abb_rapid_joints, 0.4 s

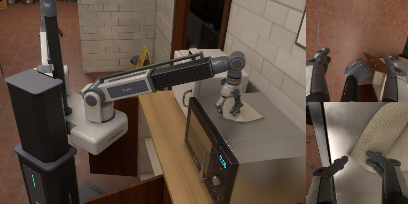R joints 72 113 238 0 -112 -34, 239 -748 1215, 0 0 -100, 79 -61 0, 42, tips 0 -30 145, 12 29 147, -12 29 147. L joints 50 115 192 0 -103 90, 439 634 1224, 13 15 -98, 76 -65 0, 126, tips 0 74 145, 12 -73 147, -12 -73 146. Torso joints 697. Camera -868 -1055 1896, 73 46 -50, 55 -83 4
T_ROB_R: MoveAbsJ [71.9,112.6,237.5,0.1,-112.3,-34.5], vmax, fine, tool0;
T_ROB_R: g_MoveTo 42.0;
T_ROB_R: Set_thumb [0.0,-30.1,145.4];
T_ROB_R: Set_index [11.5,28.9,146.7];
T_ROB_R: Set_middle [-11.5,29.1,146.7];
T_ROB_L: MoveAbsJ [50.1,114.8,192.4,0.2,-103.2,89.7], vmax, fine, tool0;
T_ROB_L: g_MoveTo 126.1;
T_ROB_L: Set_thumb [0.0,74.5,145.3];
T_ROB_L: Set_index [11.5,-73.3,146.6];
T_ROB_L: Set_middle [-11.5,-73.2,146.3];
Set_torso [697.5];

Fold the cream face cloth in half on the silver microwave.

T_ROB_R: MoveAbsJ [71.8,112.1,234.1,0.1,-111.8,-34.4], vmax, fine, tool0;
T_ROB_R: g_MoveTo 42.2;
T_ROB_R: Set_thumb [0.0,-30.3,145.3];
T_ROB_R: Set_index [11.5,29.2,146.6];
T_ROB_R: Set_middle [-11.5,28.9,146.7];
